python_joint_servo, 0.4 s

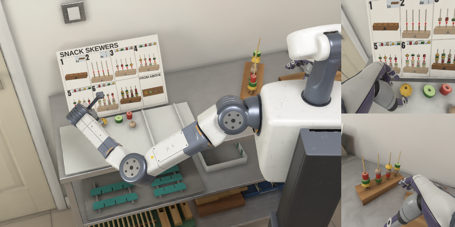R joints 74 56 -85 115 -117 36 -124, 535 -93 153, -3 48 -88, 94 32 14, 96, tips 15 -12 123, 21 106 124, 4 106 125, -13 107 122, -28 104 102. L joints -25 53 49 73 84 -59 0, 379 713 58, 32 -39 -86, -78 -63 0, 30, tips 15 -15 125, 15 -78 125, 6 -43 74, -10 -40 66, -21 -39 59. Torso joints 730. Base. Camera -840 372 1261, 72 3 -69, 2 -100 -1
right.servo_j([1.290, 0.980, -1.476, 2.012, -2.050, 0.632, -2.160])
right.gripper.move(0.096)
right.move_thumb(0.015, -0.012, 0.123)
right.move_index(0.021, 0.106, 0.124)
right.move_middle(0.004, 0.106, 0.125)
right.move_ring(-0.013, 0.107, 0.122)
right.move_little(-0.028, 0.104, 0.102)
left.servo_j([-0.441, 0.931, 0.848, 1.267, 1.465, -1.023, -0.002])
left.gripper.move(0.030)
left.move_thumb(0.015, -0.015, 0.125)
left.move_index(0.015, -0.078, 0.125)
left.move_middle(0.006, -0.043, 0.074)
left.move_ring(-0.010, -0.040, 0.066)
left.move_little(-0.021, -0.039, 0.059)
torso.move(0.730)
base.move(0.000, 0.000, 0.000)

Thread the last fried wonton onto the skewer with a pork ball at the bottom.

left.servo_j([-0.425, 0.913, 0.817, 1.267, 1.455, -1.000, -0.007])
left.move_thumb(0.015, -0.016, 0.125)
left.move_little(-0.021, -0.039, 0.060)
